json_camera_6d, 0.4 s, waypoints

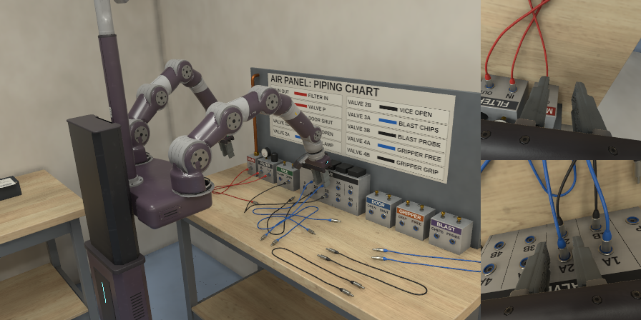R 321 86 1767, 28 82 49, -62 -24 75, 32. L -55 -28 2069, 25 85 47, -63 -22 74, 32. Base. Camera 802, -6 -94 -34
{"right": {"position": [0.321, 0.086, 1.767], "rotation": [-0.731, 0.519, -0.443, -0.621, -0.236, 0.748], "gripper": 0.032}, "left": {"position": [-0.055, -0.028, 2.069], "rotation": [-0.732, 0.483, -0.481, -0.633, -0.223, 0.741], "gripper": 0.032}, "base": [0.000, 0.000, 0.000]}

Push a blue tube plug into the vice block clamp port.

{"right": {"position": [0.292, 0.087, 1.718], "rotation": [-0.852, 0.466, -0.240, -0.404, -0.291, 0.867], "gripper": 0.032}, "left": {"position": [-0.056, -0.028, 2.068], "rotation": [-0.732, 0.483, -0.480, -0.633, -0.223, 0.741], "gripper": 0.032}, "base": [0.000, 0.000, 0.000]}
